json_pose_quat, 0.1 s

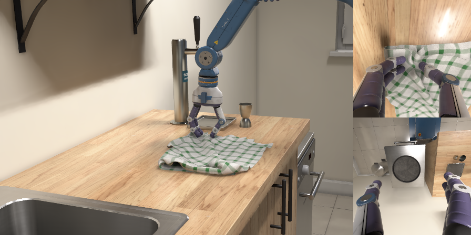R 533 -234 1334, 0 0 -100, 0 100 0, 126, tips 0 -75 146, 12 74 147, -12 74 147. L 603 342 937, 6 0 -100, -100 -3 -6, 27, tips 0 22 145, 12 -21 146, -12 -22 146. Camera 76 1709 1340, 40 -88 -23, -91 -41 -4
{"right": {"position": [0.533, -0.234, 1.334], "rotation": [0.002, 0.001, -1.000, 0.000], "gripper": 0.126, "thumb": [0.000, -0.075, 0.146], "index": [0.012, 0.074, 0.147], "middle": [-0.012, 0.074, 0.147]}, "left": {"position": [0.603, 0.342, 0.937], "rotation": [0.022, -0.719, 0.695, -0.021], "gripper": 0.027, "thumb": [0.000, 0.022, 0.145], "index": [0.012, -0.021, 0.146], "middle": [-0.012, -0.022, 0.146]}}

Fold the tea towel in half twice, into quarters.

{"right": {"position": [0.532, -0.234, 1.334]}, "left": {"position": [0.604, 0.348, 0.958], "rotation": [0.025, -0.728, 0.685, -0.021], "gripper": 0.040, "thumb": [0.000, 0.029, 0.145], "index": [0.012, -0.028, 0.146], "middle": [-0.012, -0.028, 0.147]}}
